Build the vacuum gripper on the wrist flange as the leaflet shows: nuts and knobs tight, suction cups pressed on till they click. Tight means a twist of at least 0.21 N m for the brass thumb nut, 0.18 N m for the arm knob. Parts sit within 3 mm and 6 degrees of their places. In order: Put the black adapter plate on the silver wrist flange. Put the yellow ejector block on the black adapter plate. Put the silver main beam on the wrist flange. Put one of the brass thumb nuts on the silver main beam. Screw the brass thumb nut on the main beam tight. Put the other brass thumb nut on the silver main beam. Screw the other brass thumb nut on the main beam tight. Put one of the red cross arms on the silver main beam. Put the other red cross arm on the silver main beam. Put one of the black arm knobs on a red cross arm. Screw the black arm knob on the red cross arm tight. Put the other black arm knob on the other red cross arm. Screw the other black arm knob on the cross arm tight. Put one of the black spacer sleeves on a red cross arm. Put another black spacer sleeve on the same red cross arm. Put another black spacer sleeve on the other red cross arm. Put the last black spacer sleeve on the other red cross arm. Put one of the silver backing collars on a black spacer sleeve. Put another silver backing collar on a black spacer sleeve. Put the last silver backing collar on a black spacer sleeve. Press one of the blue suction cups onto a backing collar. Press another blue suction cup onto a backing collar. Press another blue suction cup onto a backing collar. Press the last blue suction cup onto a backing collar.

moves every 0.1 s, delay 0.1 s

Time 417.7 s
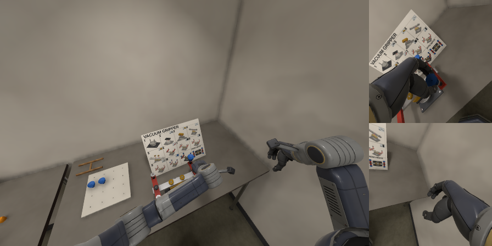C537 R591608327500600500533500594044t515518624i524576625m506576625r490540566l478539559e607612253 L523656340499600501514501401027t515475624i523433625m506433625r490457556l478458551e458625279

hold
hold
Lt502473491i499514496m500512495
Lt500491498i500505499m500504499
L499497499t500501500i500499500m500499500
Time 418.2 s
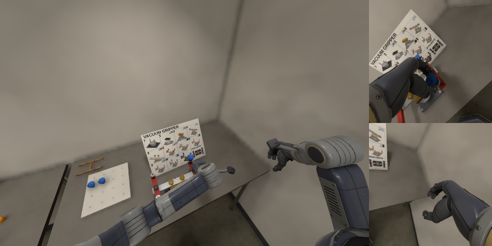C537 R591607326500600500533500594044t515518624i524576625m506576625r490540566l478539559e606612252 L523656340499600500514500401028t515476624i524433625m506432625r490457556l478458551e458625279

Lt500502500i499498500m500498500
Lt500502500i499497500m500497500
Lt500503500i499496500m500496500
Lt500511499i500489499m500489499r500502504l501502503
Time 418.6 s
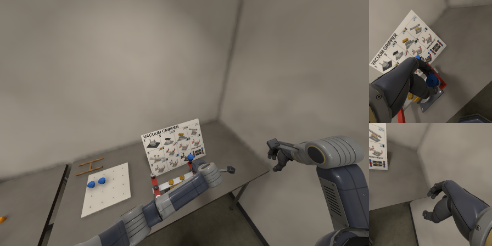C537 R591608326500600500533500594044t515518624i524576625m506576625r490540566l478539559e607612252 L523656340499600500514500401035t515479625i523429626m506429626r490457556l478458551e458625279

Lt500511500i500489500m500489500r500501503l500501503
Lt500507500r500502506l501502505
Lr500501504l500501503
Lr500500504l500500503
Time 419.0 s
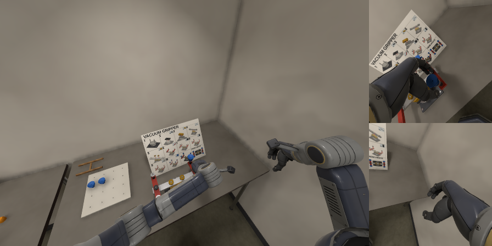C537 R591608326500600500533500594044t515518624i524576625m506576625r490540566l478539559e606612252 L523656340499600500514500401056t515489624i523418626m506418626r490459561l478460556e458625279

Lt500499500r500500502l500500502
L499498498r500500502
L499491499r500500502l501500501
L497483500r500500502l501500501
L489477500
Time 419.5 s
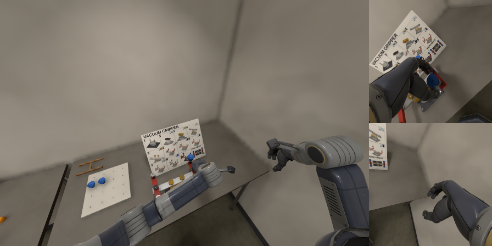C537 R591608326500600500533500594044t515518624i524576625m506576625r490540566l478539559e606612252 L523654340499600500514500401056t515489624i523418626m506418626r490459565l478460558e458624280

L477475500r500501501
L463484500
L452497499
L447504500e471514478
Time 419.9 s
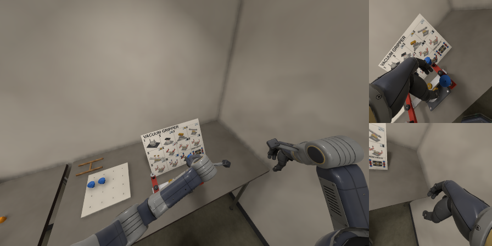C537 R591608326500600500533500594044t515518624i524576625m506576625r490540566l478539559e606612252 L513645340500600500514500401056t515489624i523418626m506418626r490460566l479461559e453625279

L448507501e473513476
L449508502
L449510502
L449510503
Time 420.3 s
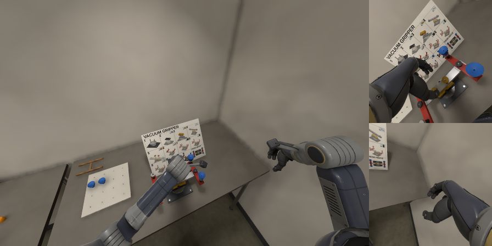C537 R591607326500600500533500594044t515518624i524576625m506576625r490540566l478539559e607612252 L491648341500600500514500401056t515489624i523418626m506418626r490460566l479461559e442632268

L450511503
L450511503
L450511503
L449510503
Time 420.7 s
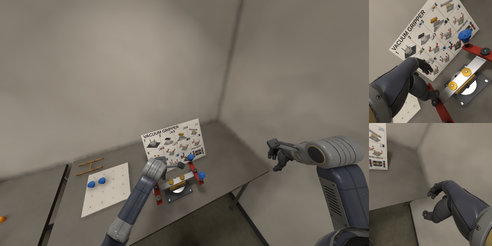C537 R591608326500600500533500594044t515518624i524576625m506576625r490540566l478539559e607612252 L469653343500600500514500401056t515489624i523418626m506418626r490460566l479461559e438635255

L449510503
L449510502
L449510500
L449511500
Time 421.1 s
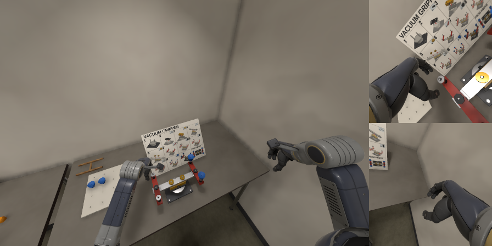C537 R591608327500600500533500594044t515518624i524576625m506576625r490540566l478539559e607612253 L447658345500600500514500401056t515489624i523418626m506418626r490460566l479461559e438637248

L449511501
L448510503
L448509504
L448509504
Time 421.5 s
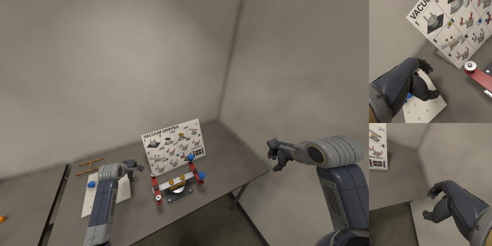C537 R591607327500600500533500594044t515518624i524576625m506576625r490540566l478539559e607612253 L425663346500600500514500401056t515489624i523418626m506418626r490460566l479461559e437636248

L448510503e482495510
L448510502
L447509501
L449509502
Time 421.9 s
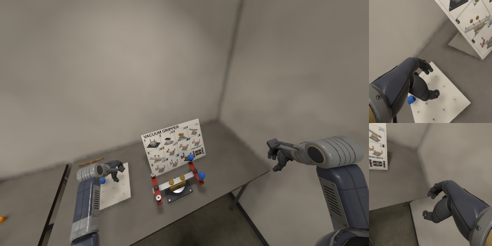C537 R591608326500600500533500594044t515518624i524576625m506576625r490540566l478539559e607612252 L402667348500600500514500401056t515489624i523418626m506418626r490460566l479461559e430635252

L451510503
L453513503
L456516502
L466520501
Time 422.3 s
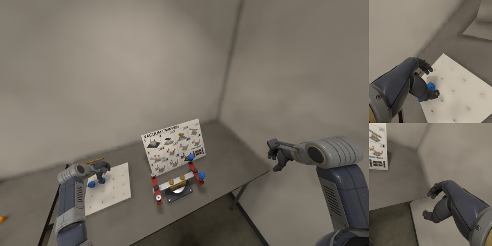C537 R591608326500600500533500594044t515518624i524576625m506576625r490540566l478539559e607612252 L380672350500600500514500401056t515489624i523418626m506418626r490460566l479461559e421630258

L476521500
L488518499
L496513499
L501507499
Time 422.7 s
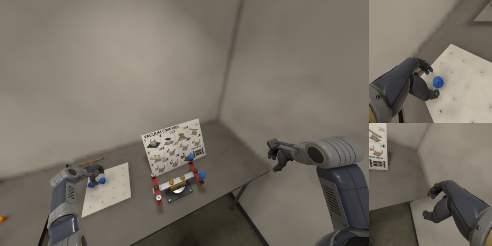C537 R591608326500600500533500594044t515518624i524576625m506576625r490540566l478539559e607612252 L369681350500600500514500401056t515489624i523418626m506418626r490460566l479461559e416627262

hold
hold
hold
hold
